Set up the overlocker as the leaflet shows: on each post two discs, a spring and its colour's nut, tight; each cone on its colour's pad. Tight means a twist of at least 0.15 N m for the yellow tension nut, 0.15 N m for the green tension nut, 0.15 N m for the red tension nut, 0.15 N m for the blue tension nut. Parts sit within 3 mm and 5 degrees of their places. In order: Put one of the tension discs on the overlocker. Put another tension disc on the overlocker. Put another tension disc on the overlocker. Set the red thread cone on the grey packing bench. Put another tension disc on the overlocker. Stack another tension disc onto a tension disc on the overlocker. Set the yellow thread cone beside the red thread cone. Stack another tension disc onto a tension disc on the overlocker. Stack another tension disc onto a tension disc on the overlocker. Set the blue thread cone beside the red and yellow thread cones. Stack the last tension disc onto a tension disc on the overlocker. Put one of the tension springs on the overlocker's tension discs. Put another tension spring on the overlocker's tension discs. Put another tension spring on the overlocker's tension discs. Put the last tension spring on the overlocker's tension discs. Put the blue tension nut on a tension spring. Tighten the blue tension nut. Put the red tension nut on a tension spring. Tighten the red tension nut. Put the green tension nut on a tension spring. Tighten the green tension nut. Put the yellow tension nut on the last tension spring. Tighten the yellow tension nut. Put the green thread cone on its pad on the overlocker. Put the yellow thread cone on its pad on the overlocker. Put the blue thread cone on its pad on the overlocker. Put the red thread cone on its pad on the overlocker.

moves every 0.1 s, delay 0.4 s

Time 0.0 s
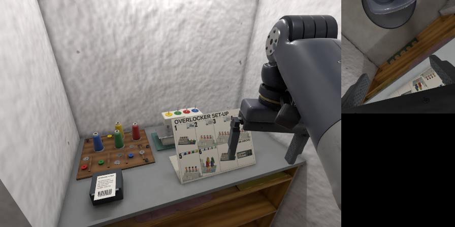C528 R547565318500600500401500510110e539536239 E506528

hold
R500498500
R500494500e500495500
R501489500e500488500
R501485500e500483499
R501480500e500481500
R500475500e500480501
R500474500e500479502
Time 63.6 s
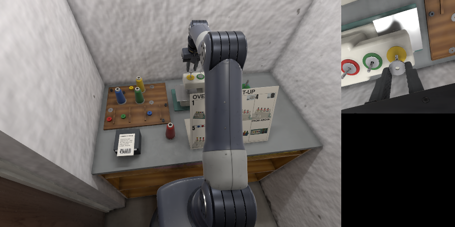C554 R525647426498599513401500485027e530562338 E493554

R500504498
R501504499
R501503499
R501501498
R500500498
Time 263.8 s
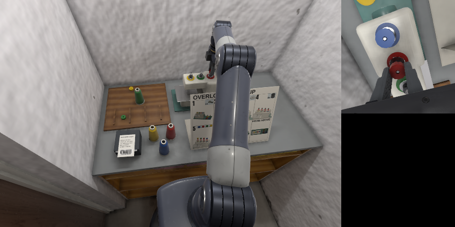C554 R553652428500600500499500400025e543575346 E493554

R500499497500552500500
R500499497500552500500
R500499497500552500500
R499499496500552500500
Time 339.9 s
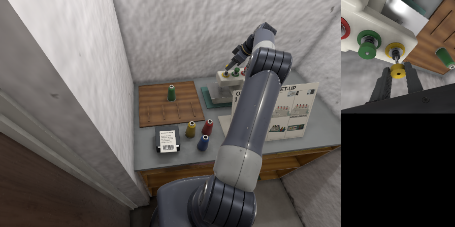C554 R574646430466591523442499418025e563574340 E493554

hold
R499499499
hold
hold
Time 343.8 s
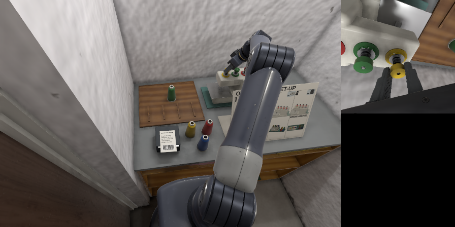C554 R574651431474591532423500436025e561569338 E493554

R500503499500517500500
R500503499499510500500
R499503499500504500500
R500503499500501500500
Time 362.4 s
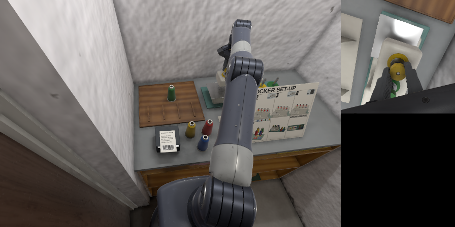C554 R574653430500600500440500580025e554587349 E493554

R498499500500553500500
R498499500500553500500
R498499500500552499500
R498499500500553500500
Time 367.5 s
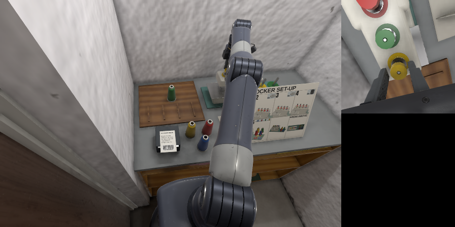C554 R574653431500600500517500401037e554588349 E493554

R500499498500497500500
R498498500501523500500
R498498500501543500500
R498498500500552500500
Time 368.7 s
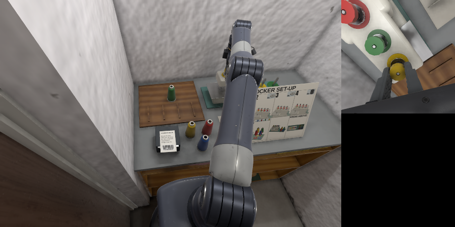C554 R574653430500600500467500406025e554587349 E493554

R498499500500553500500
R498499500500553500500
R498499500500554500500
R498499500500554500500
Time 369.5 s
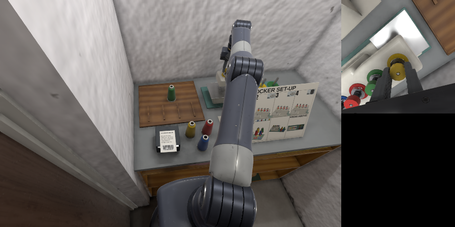C554 R574653430500600500406500533025e554587349 E493554

R498499500501553500500
R498499500501553500500
R498499500500553500500
R498499500500553500500
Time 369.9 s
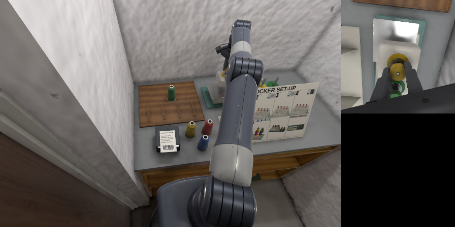C554 R574653430500600499467500594025e554587349 E493554

R498499500500553500500
R498499500500553500500
R498499500500553500500
R498499500500554500500
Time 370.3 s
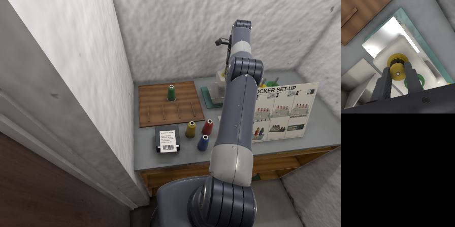C554 R574653430500600500535500594025e554587349 E493554

R499499500500550500500
R499499500500531500500
R499499500500511500500
hold
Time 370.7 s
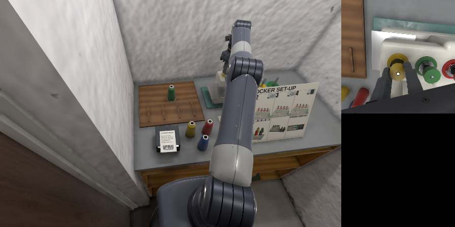C554 R574653430500600500591500541025e554587349 E493554

hold
R500499499500500500500
hold
hold
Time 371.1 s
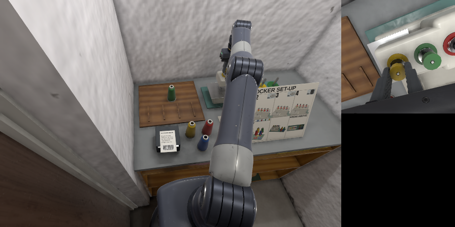C554 R575653430500600500600500505025e554587349 E493554

hold
R500499499500500500500
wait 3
R500499499500499500514
R499499499500494500512
R498499499500486500500
R499499499500471500500
R500499499500457500500
R500499499500450500500
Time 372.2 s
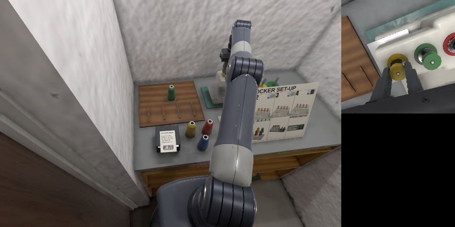C554 R575653430500600500600500506029e554587349 E493554

R500499499500449500500
R500499499500449500500
R500499499500450500500
R500499499500449500500
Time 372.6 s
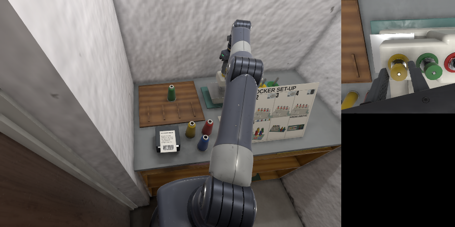C554 R574653430500600500589500546037e554587349 E493554

R499499498500449500500
R500499498500449500500
R500499499500449500500
R500499499500450500500
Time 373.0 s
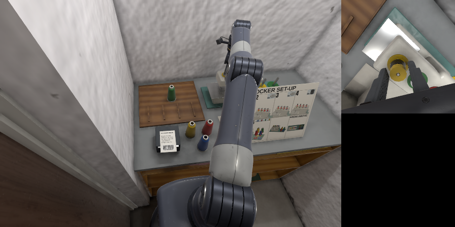C554 R574653431500600500531500595037e554587349 E493554

R500499499500449500500
R500499499500449500500
R500500499500449500500
R499499499500449500500
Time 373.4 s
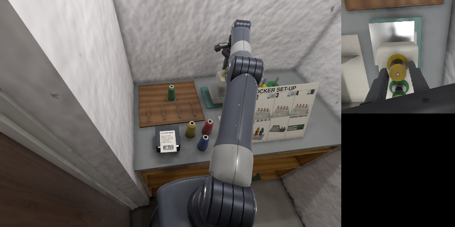C554 R574653430500600500455500589037e554586348 E493554

R499499499500450500500
R500499499500449500500
R500499499500449500500
R500499499500450500500
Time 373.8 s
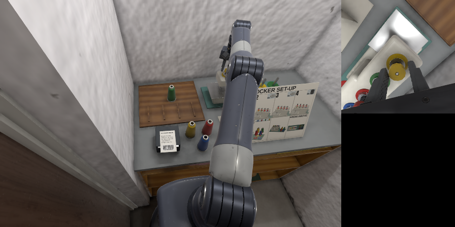C554 R574653430500600500405500532037e554586348 E493554

R500499499500453500477
R500500499500473500500
R500500499500497500500
R500499499500523499500
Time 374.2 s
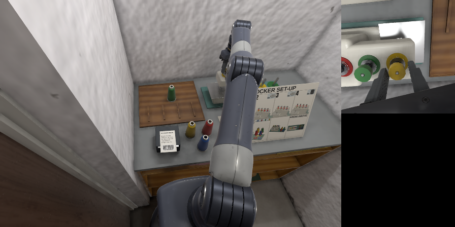C554 R574653431500600500414500448037e554587348 E493554

R499499498500543499500
R499499498500550500500
R499499498500551500500
R499499497500553500500
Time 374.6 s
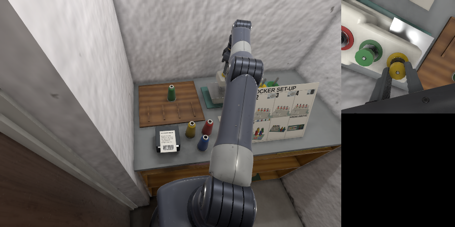C554 R574653431500600500435500424025e554587349 E493554

R498499497500552500500
R498499497500552500500
R498499497500552500500
R497499497500552500500
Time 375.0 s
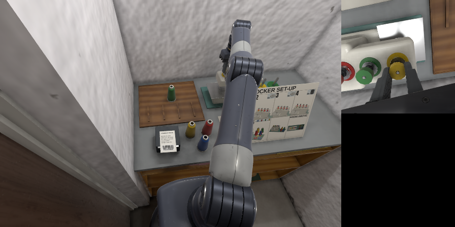C554 R574653431500600500401500485025e554587348 E493554

R497499498500553500500
R497499498500552500500
R497500498500548500500
R497500499500530500500
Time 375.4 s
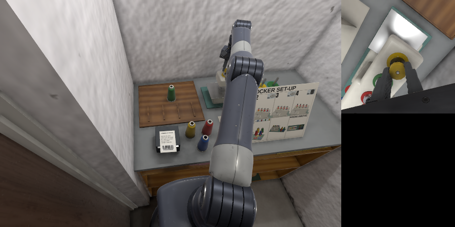C554 R575653430500600500419500559025e554587348 E493554

R496500499500511501500
hold
hold
R496499499500519501500
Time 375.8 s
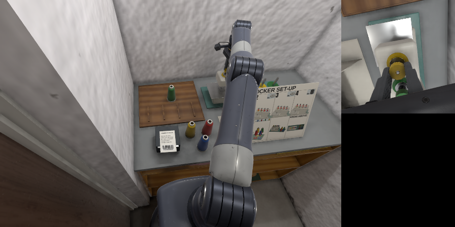C554 R575653430500600500489500599025e554587348 E493554

R496499500500536500500
R496499500500527500500
hold
hold
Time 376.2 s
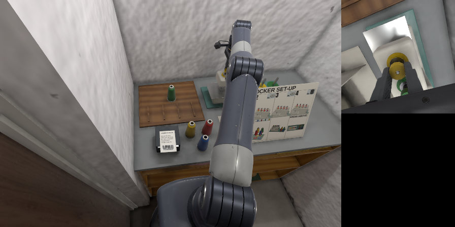C554 R575653430500600500493500600025e554587349 E493554

hold
R499499499500500500500
hold
hold
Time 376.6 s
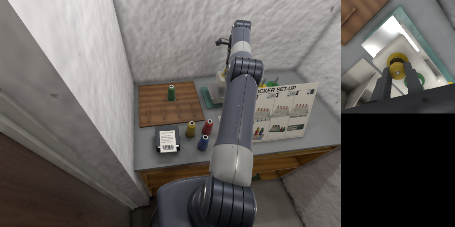C554 R575653430501600500527500596025e554587349 E493554

hold
R500499499
hold
hold
hold
R500499499500500500515
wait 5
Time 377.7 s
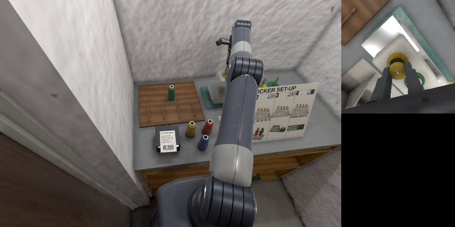C554 R575653430501600500527500596025e554587349 E493554

R497490500501501501500
R492481500501500501518
R477480498500495500500
R462485496500489500500
R451492494500485500500
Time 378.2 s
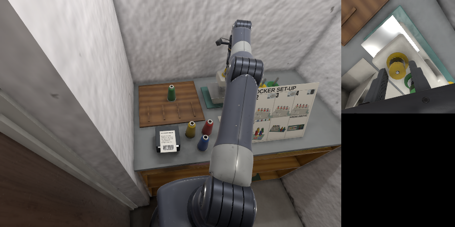C554 R575653430501600499527500596040e554587349 E493554

R446499493500484500500
R446504495500483500500
R448507496500482500500
R448510496500482500500
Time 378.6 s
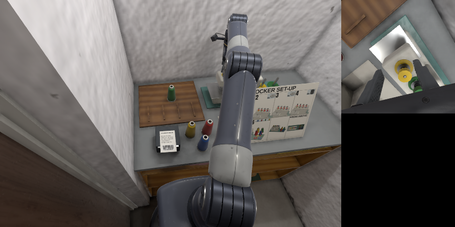C554 R565646430500600500520500598058e549580347 E493554

R448512496500483501500
R448516497500483501500
R451519497500483500500
R452521496500482500500
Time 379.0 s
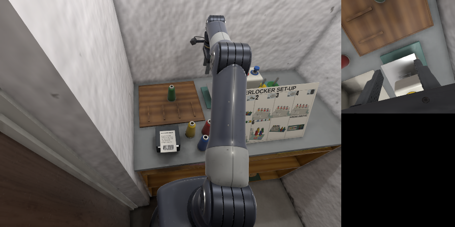C554 R542648428500600500493500600058e537572345 E493554

R453524495500482501500
R459527495500485501500
R467529496500488500500
R480526497500492500500
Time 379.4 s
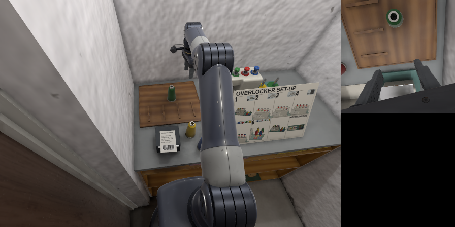C554 R517656426500600500464500593058e524575345 E493554

R493518498
R500509498
hold
hold
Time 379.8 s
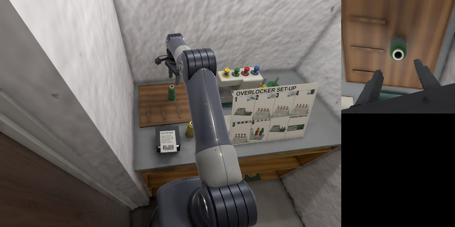C554 R501667425500600499446501584058e517580347 E493554

hold
hold
hold
hold
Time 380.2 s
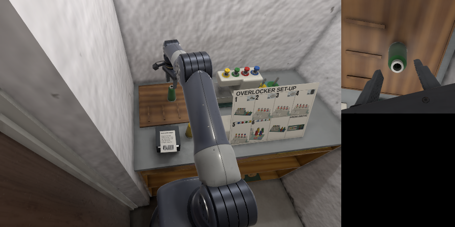C554 R499672424500600500444500583058e516582347 E493554

R501498500
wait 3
R501509498
R501519498
R501525499
R500525500
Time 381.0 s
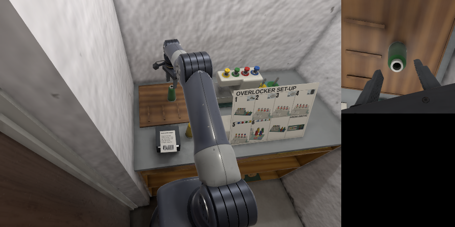C554 R499672424500600500444500583058e516582348 E493554

R500522499
R500516499
R501508499
hold
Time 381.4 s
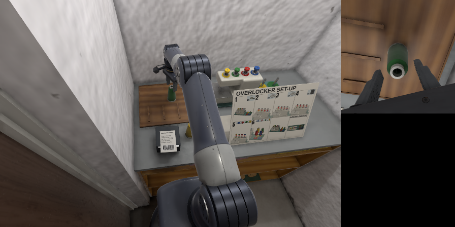C554 R499679424500600499444500583058e515586349 E493554

hold
R501499499501500500460
R500499499501500500460
R500499499500500500460
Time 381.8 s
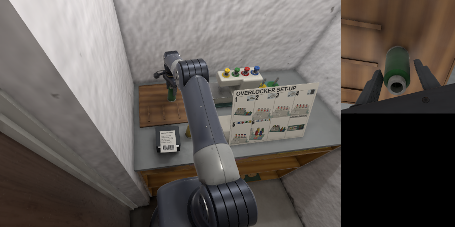C554 R499687424500600500444500583058e515590350 E493554

R501499499500500500460
R501499499500500500490
R501499499500500500490
R501499499500500500490
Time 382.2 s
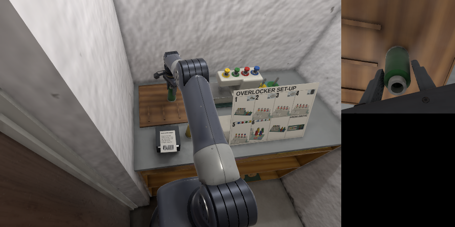C554 R499687424500600500444500583045e515590350 E493554

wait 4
R500492500
R500482500
R500470499
R500461498
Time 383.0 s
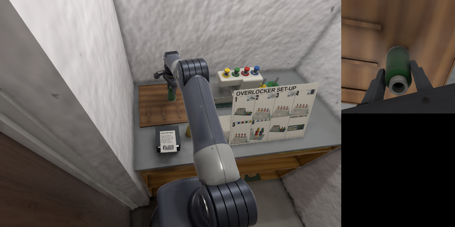C554 R499687424500600500444500583043e515590350 E493554

R500455499
R501453500
R501451500
R501451499
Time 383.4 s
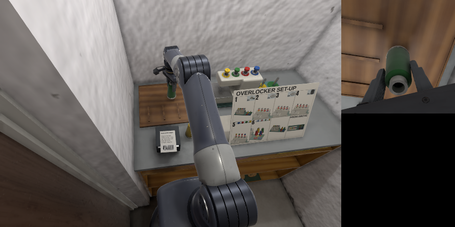C554 R499678424500600500444500583043e515586349 E493554

R501451499
R501452499
R501454500
R502460500
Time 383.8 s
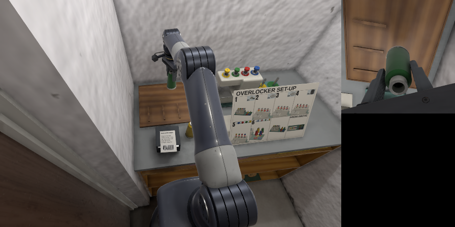C554 R499657424500600500444500583043e516576345 E493554

R501470499
R500480499
R500491499
hold
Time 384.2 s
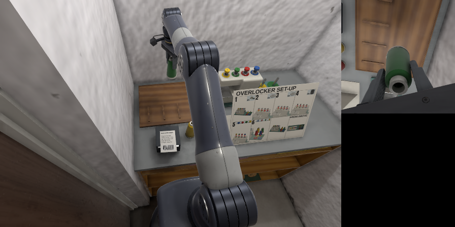C554 R499637425500600500444500583043e517570342 E493554

R501499499
hold
hold
B500496500
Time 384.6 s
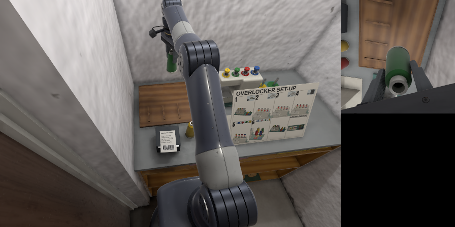C554 R499630424500600500444500583043e517570342 E493554

B500489500
B500480500
B500472500
B500465501
B501458501
B501452500
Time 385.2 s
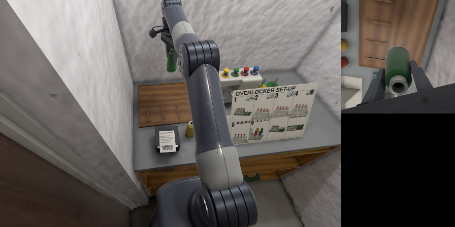C554 R499630424500600500444500583043e518570342 E493554

B500446500
B500442500
B500438501
B501434501
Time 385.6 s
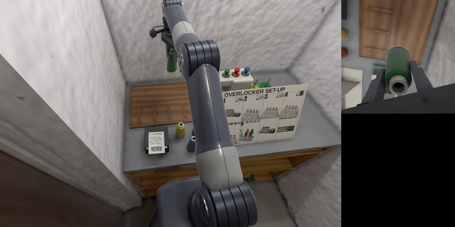C554 R499630425500600500444500583043e518570342 E493554

B501432500
B500430500
B500429500
B501430501
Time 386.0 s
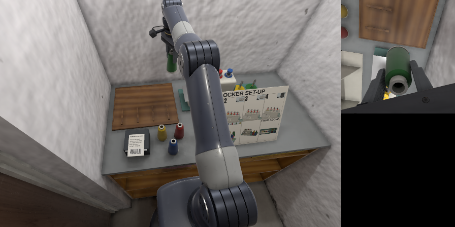C554 R499630425500600500444500583043e517570342 E493554

B501432501
B500434500
B500439500
B500443501
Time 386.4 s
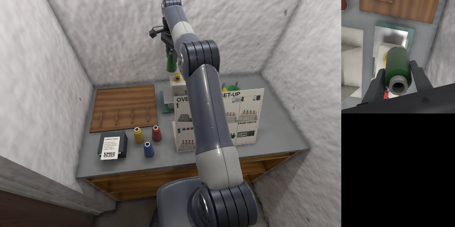C554 R499630424500600500444500583043e517570342 E493554

B501447500
B501453500
B500461500
B500468500
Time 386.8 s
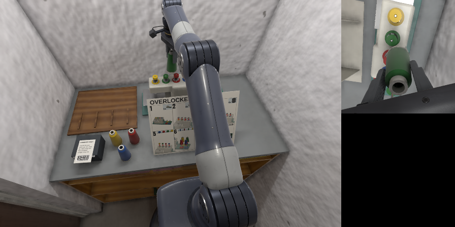C554 R499630424500600500444500583043e517570342 E493554

B500475500
B500482500
B500490500
hold
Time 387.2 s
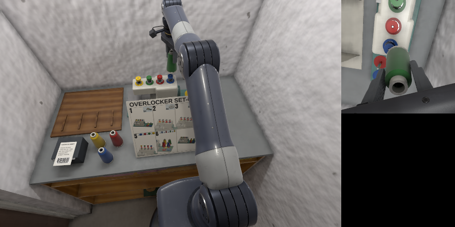C554 R499630424500600500444500583043e517570341 E493554

hold
hold
hold
hold
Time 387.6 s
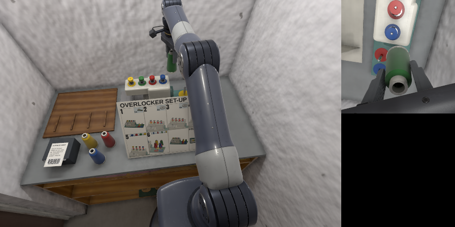C554 R499630424500600500444500583043e516570342 E493554

R508496501500498500500
R516495503500495500500
R525501505500490500500
R531509507500485500500
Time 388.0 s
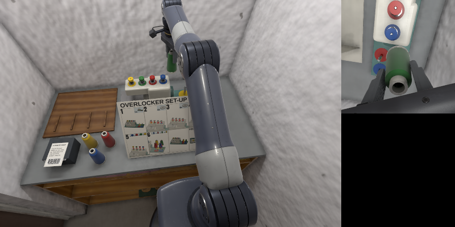C554 R499630424500600500444500583043e517570342 E493554

R533514508500482500500
R532516507500482500500
R531518507500482500500
R531519506500482500500
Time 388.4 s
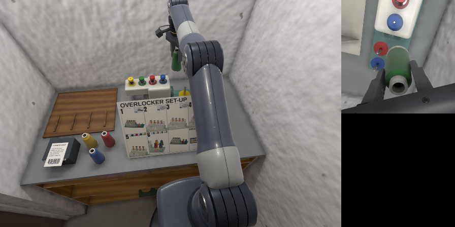C554 R507630427500600500435500576043e520571343 E493554

R529520506500482500500
R528521505500482500500
R526523505500482500500
R525526505501482500500
